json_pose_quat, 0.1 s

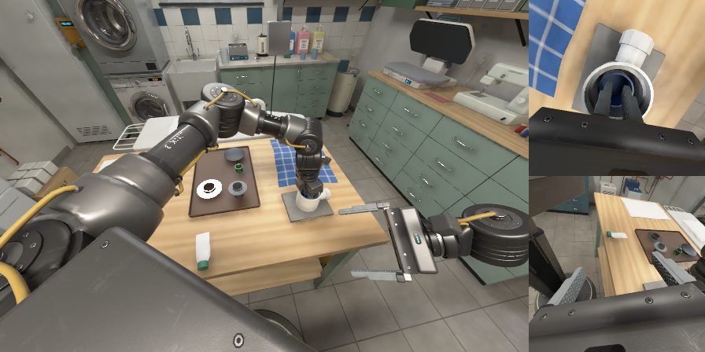R 345 -56 261, -26 85 -45, 78 46 42, 110. L 584 70 72, 15 -14 -98, -67 -74 0, 18. Base. Camera 123 36 622, 62 31 -72, 45 -90 0
{"right": {"position": [0.345, -0.056, 0.261], "rotation": [0.332, -0.327, -0.788, -0.403], "gripper": 0.110}, "left": {"position": [0.584, 0.070, 0.072], "rotation": [0.038, 0.928, -0.359, 0.097], "gripper": 0.018}, "base": [0.000, 0.000, 0.000]}

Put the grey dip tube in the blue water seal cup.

{"left": {"position": [0.583, 0.072, 0.117], "rotation": [0.041, 0.929, -0.354, 0.100], "gripper": 0.022}}
